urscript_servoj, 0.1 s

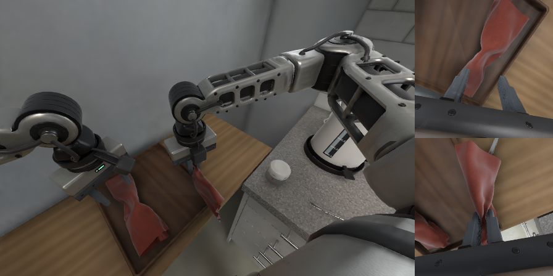R joints 94 33 -101 118 -91 80 -104, 356 -87 83, 0 1 -100, 16 -99 -1, 10. L joints 84 38 -86 120 -94 93 -59, 354 105 102, 0 0 -100, -62 78 0, 50. Torso joints 479. Base. Head -22 45. Camera 115 -30 444, 66 -27 -71, -37 -93 0
servoj([1.6443, 0.5804, -1.7601, 2.0629, -1.5878, 1.4049, -1.8191]) # right
rq_move(232) # right
servoj([1.4624, 0.6555, -1.4928, 2.1021, -1.6410, 1.6241, -1.0304]) # left
rq_move(139) # left
set_torso([0.479])
set_base([0.000, 0.000, 0.0000])
set_head([-0.3844, 0.7847])

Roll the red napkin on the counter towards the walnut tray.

servoj([1.6580, 0.5849, -1.7479, 2.0390, -1.5630, 1.4219, -1.8922]) # right
rq_move(233) # right
set_head([-0.3832, 0.7847])
